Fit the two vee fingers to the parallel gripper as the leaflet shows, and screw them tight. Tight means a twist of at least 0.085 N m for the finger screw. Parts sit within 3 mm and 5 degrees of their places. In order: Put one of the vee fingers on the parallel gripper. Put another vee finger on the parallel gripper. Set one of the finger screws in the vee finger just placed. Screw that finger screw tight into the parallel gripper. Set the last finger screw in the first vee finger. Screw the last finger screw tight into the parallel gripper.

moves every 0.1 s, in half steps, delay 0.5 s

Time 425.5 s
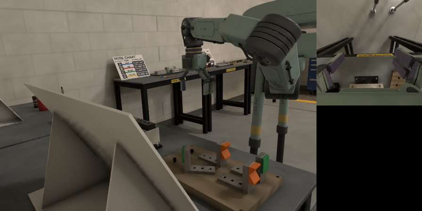C514 R534547469500600500562500421120e567503387

hold
B502498500
B508492500
B516484500
B524476500
B530470500
B534466500
B537463500
B538461500
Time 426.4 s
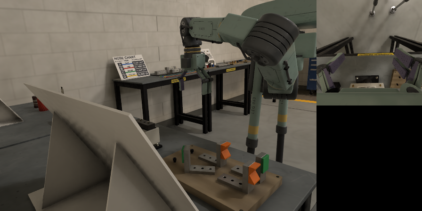C514 R531546470500600500562500421120e565503387

B537463500
B535466500
B531470500
B525475500
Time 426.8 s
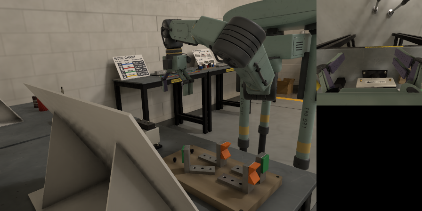C514 R512546472500600500562500421120e548503389

B517482500
B509491500
hold
hold
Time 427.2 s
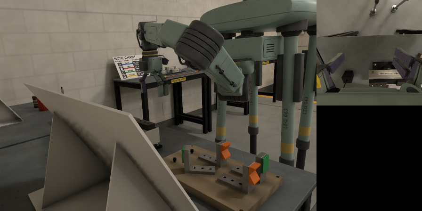C514 R487547475500600500562500421120e521503392

hold
hold
hold
R505500491500500500495
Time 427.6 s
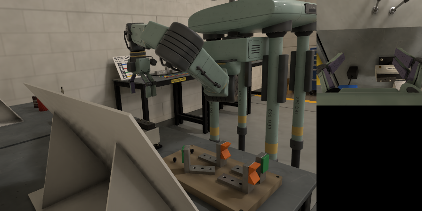C514 R480547476500600500562500421120e514503393

R510498480500500500491
R515498471
R518498466500500500493
R522498459
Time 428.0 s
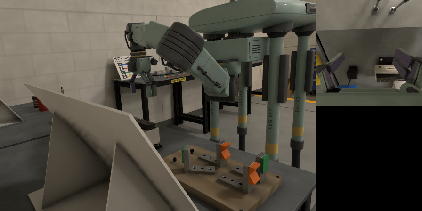C514 R481547476500600500562500421120e514503393

R524498453500498500495
R526498447
R529498444499500498495
R532496438e569518470
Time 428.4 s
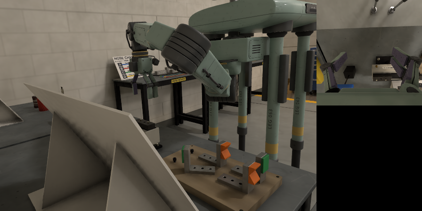C514 R483546471500600500562500421110e517504390

R534496433498498499495e593502473
R537496429e603500475
R537496429500500500496e611496484
R539500428e620490495
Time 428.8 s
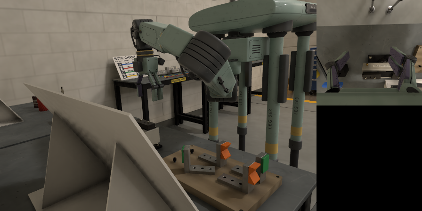C514 R489546459500600500562500422097e529511382

R542500425499498498496e620496503
R542500425e614502510
R540500424498498499495e615498520
R543500423e615494529
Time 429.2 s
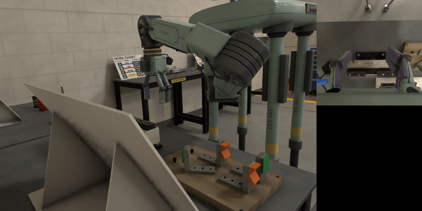C514 R496545446500600500563500422091e545512377

R547502424500500500495e605498532
R545500423e597496540
R544500425498498499496e584496543
R543502429e568502538
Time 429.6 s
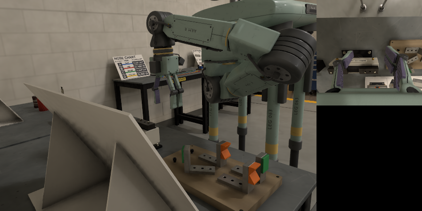C514 R505545429500600500563500423082e571512377

R541504430498498499496e564498539
R540506432e554496538
R539508436498500499496e547490540
R535508441e537500531
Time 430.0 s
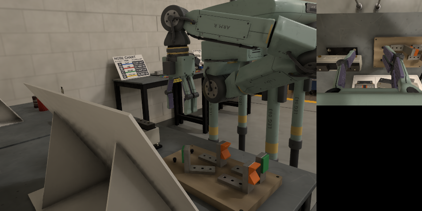C514 R515545412499600501564501423072e595512384

R534508445498500499496
R533510449e521520512
R530510452500498500495e522504519
R526506460
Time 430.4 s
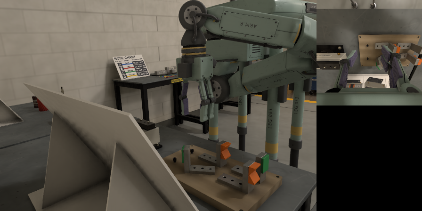C514 R524546397500600501565501424063e609512393

R522504467498498499496
R518506474
R514504481
R508502488
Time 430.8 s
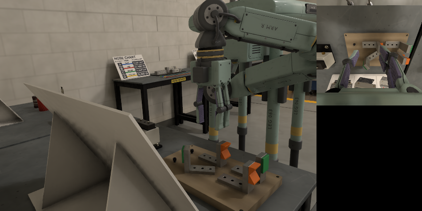C514 R532549384500600501565501424050e618514399

hold
R500500500
hold
hold
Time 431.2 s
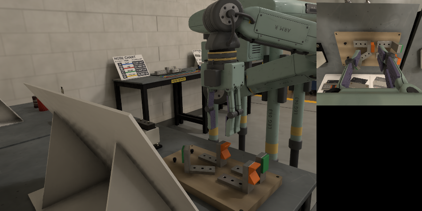C514 R536549379500600500565500424046e619516400

R500506500
R500514500
R500522500
R500526500e504508501
R500532500
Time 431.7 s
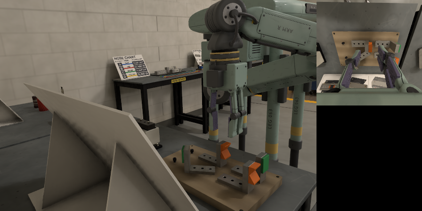C514 R537550378500600500565500424046e620517400

R499534502e507494510
R500536500e508480517
R500534500500500500495
R500532500
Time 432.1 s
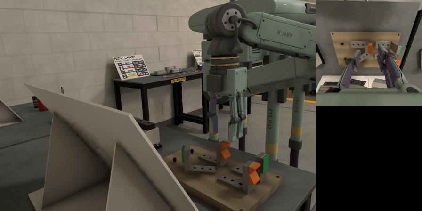C514 R537553378500600500565500424046e620518400

R500528500500500500491
R500522500
R500518500
hold
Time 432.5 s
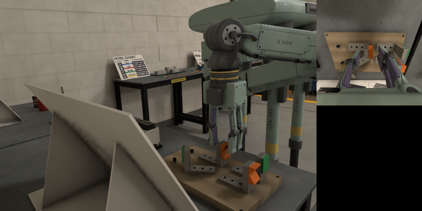C514 R537562378500600500565500424045e622517402

hold
R500500500500500500475
hold
hold
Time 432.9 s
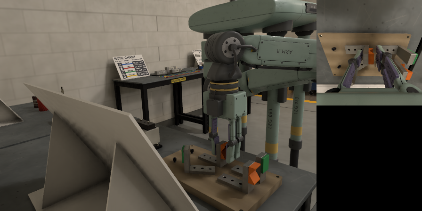C514 R537566378500600500565500424036e623520402

hold
hold
hold
hold
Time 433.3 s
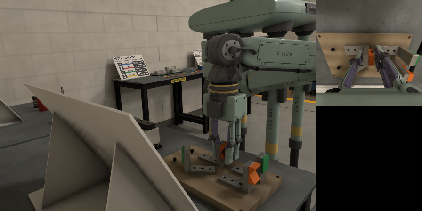C514 R537567378500600500565500424026e623520402

hold
hold
hold
R500496500
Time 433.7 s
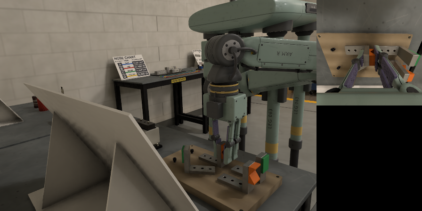C514 R537567378500600500565500424023e623520402

R500492500
R500488500
R500486500e499488504
R500486500
R500486500
R501482498
R500480500
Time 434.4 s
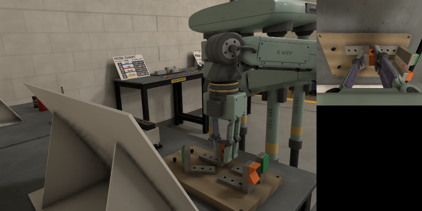C514 R537566378500600500565500424023e623520402

R500480500
R500478500
R500476500
R499476502
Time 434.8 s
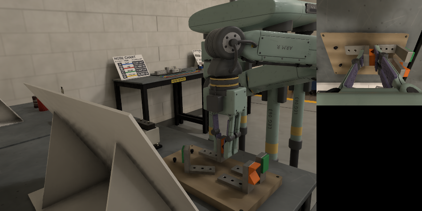C514 R537562378500600500565500424023e622518402

R499474502500494500500
R499474502500488500500
R498472501500482500500
R496470501500478500500
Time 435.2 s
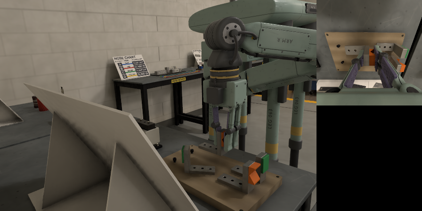C514 R537558378500600500565500424023e622516402

R495470503500476500500e492466512
R495470505500474500500
R495470505500474500500e491482502
R490468505500472500500
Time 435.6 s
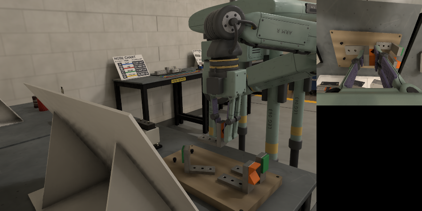C514 R537552378500600500571500430023e621512403

R485472508500472500500e486492490
R480474513500470500500e483502480
R477478514500470500500e479506477
R477482516500470500500e479504477
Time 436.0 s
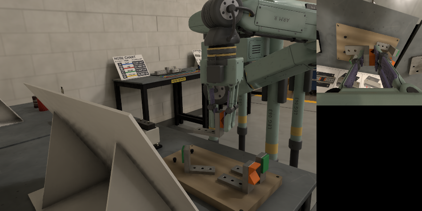C514 R536546379500600500582500443023e620507405

R474484520502468501500e477504477
R471486521502468501500e477502479
R471488521500466500500e475502478
R473488521500466500500e475500478
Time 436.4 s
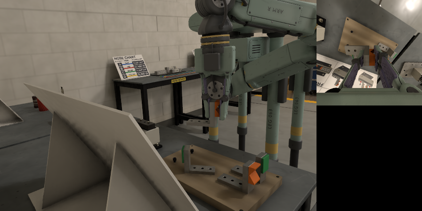C514 R531540381500600500594500465023e615505402

R473490523500466500500e473500478
R471490523500464500500e473500480
R469490522500464500500e470498481
R471492521500464500500e471496484
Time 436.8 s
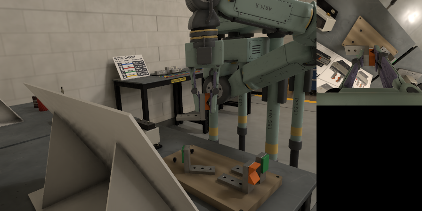C514 R526537385500600500599500485023e611505398

R471492523499464502500e473492486
R471494523499462502500e470496483
R471494523500462500500e469496485
R471496521502464501500e470492489
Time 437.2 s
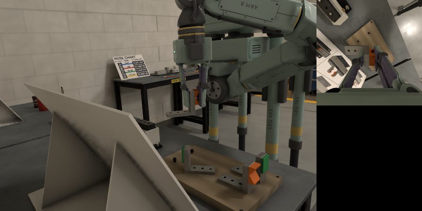C514 R520535390500600500599500512023e605505393

R471494523502464501500e473488492
R471494523500462500500e468492489
R471496523499462502500e466496488
R471498523499462502500e468496489
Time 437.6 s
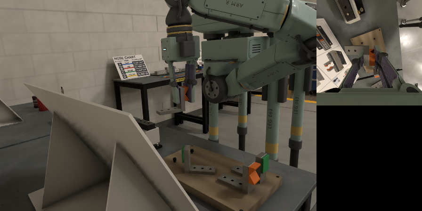C514 R513533396500600500590500543023e597503389

R471498523500462500500
R473498521500464500500e471486498
R473498521499464502500e469498491
R473500521499464502500
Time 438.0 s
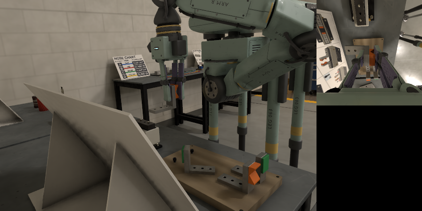C514 R507532400501600500577500564023e592502388

R473500521500462500500e473486501
R475498522500462500500e468494495
R476500520502464501500
R477500521502464501500e475490499
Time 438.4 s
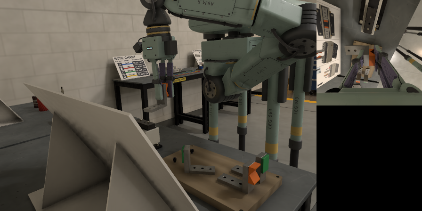C514 R501532405500600500556500583023e585499386

R478498519499466502500e471502492
R477498516499466502500e467506491
R479500517500466500500e469504493
R480500519500466500500
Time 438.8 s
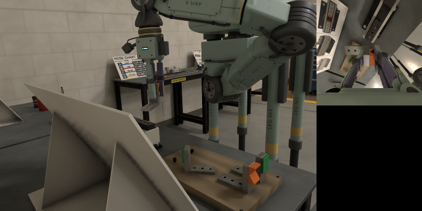C514 R495532409500600500530500595023e579497386

R480500517500468500500e475494499
R481500515500468500500e471504494
R481502515500468500500e468512489
R484502514500470500500e471510492
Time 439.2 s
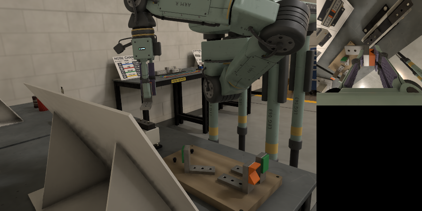C514 R490532414500600500501500600023e571496384

R484500514499470502500e478500498
R486500513500472500500e479500500
R486500513500472500500e478506498
R487500511500472500500
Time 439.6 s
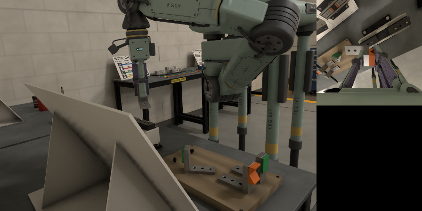C514 R486532417500600500480500598023e567496384

R489500509500474500500e490490505
R493500510500476500500e488500499
R493500509499478502500e483512493
R492500506500480500500
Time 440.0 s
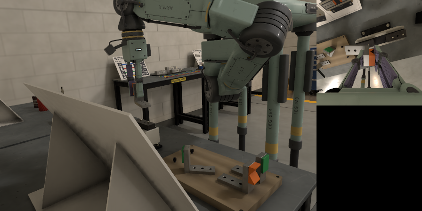C514 R482532420500600500456500590023e560497383

R495500503500486500500
hold
hold
hold
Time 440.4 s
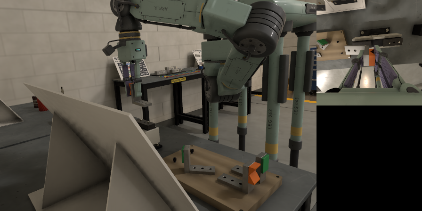C514 R480532422500600500442500581023e558496383

R499504502
R501512502
R501518502
R502522501
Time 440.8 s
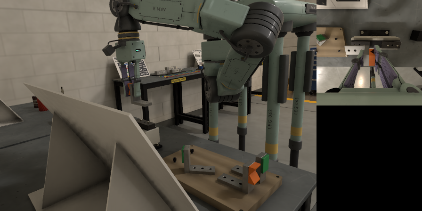C514 R479532423500600500435500576023e557497383

R501526502
R501528502
R501528502
R501526502
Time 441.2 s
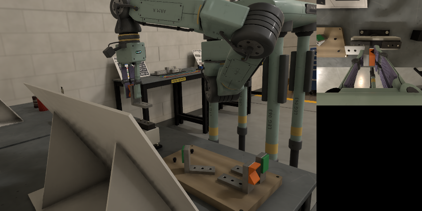C514 R479534423500600500435500576023e557497383

R500520500
R498514499
Re495508495
R500502500
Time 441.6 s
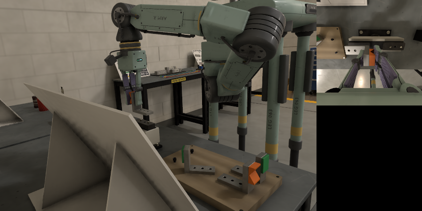C514 R480540423500600500435500576023e557499382

hold
hold
hold
R500500500
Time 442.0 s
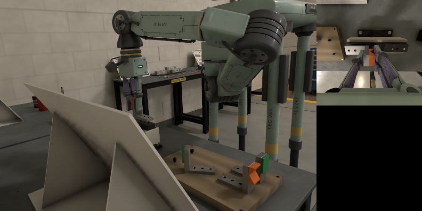C514 R480544424500600500435500576023e557501381

R500502500
R500504500
R500504500
R500504500
R500504500
R500504500
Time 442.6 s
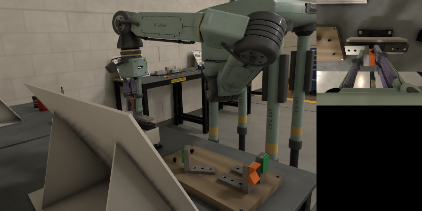C514 R480545424500600500435500576023e557502380

R500504500
hold
R500502500
R500502500
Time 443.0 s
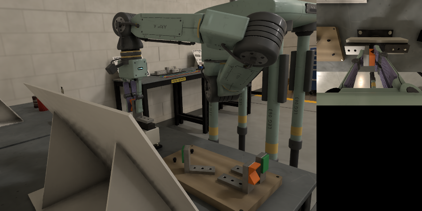C514 R480546424500600500435500576023e557502380

R500504500
hold
R500504500
hold
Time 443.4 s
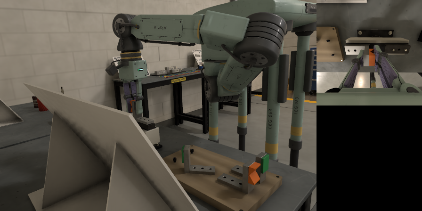C514 R480546423500600500435500576023e557502380

R500500500
hold
hold
hold
hold
hold
R502500501500500500517
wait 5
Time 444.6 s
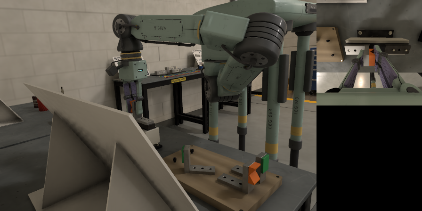C514 R480547423500600500435500576023e557502380

R500496500500500500506
R500482500
R498466499
R500456500
